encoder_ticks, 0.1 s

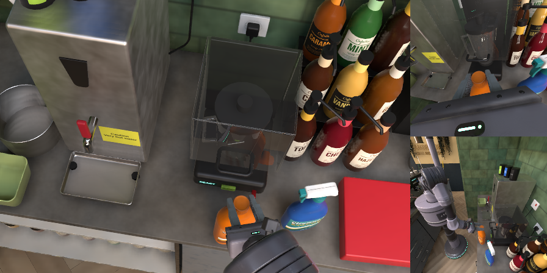R joints 4 63 112 -53 -63 22, 509 168 250, 37 74 -57, 90 -44 0, 38. Torso joints 485. Camera 207 -32 1303, 29 33 -90, 81 -59 4
2089,2761,3328,1440,1336,2301,38,485

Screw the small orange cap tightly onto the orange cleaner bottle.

2061,2756,3391,1614,1308,2249,28,484
